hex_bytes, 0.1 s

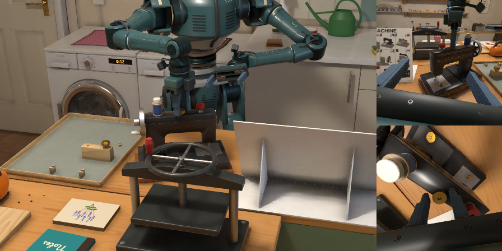R -42 672 1590, 0 100 0, 54 0 84, 36. L 109 659 1799, -37 6 -93, -90 21 38, 110. Base. Camera 888, -1 42 91, 100 3 0

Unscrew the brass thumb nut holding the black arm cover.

7FC8038027FB800A77AB180080080080080080000D800800800
